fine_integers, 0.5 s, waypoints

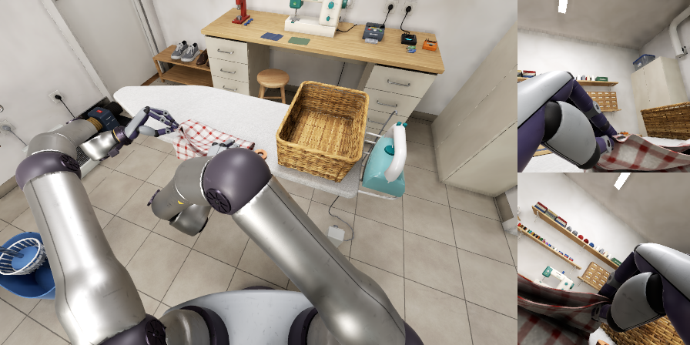R 510 87 945, 81 -32 -49, 45 -22 87, 0, tips 16 42 137, 23 56 138, 5 54 138, -12 53 134. L 617 287 956, 17 -90 -39, -53 25 -81, 0, tips 12 -39 135, 22 -49 136, 6 -52 138, -12 -52 134. Camera 45 -1 1436, 61 0 -79, -1 -100 0
51045,8731,94540,18242,11864,7287,0,1606,4177,13733,2278,5593,13837,550,5378,13754,-1193,5283,13366,61676,28694,95604,8396,-23398,16268,0,1249,-3919,13473,2218,-4872,13584,550,-5248,13795,-1186,-5213,13377

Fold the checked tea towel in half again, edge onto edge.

49874,9414,92443,17594,11381,7583,60,2213,8456,11405,2076,2860,12427,550,4177,13013,-1239,5296,13365,60426,29400,93473,7190,-24101,16953,0,2077,-7372,11789,2040,-2884,12517,550,-3982,13078,-1149,-5212,13377
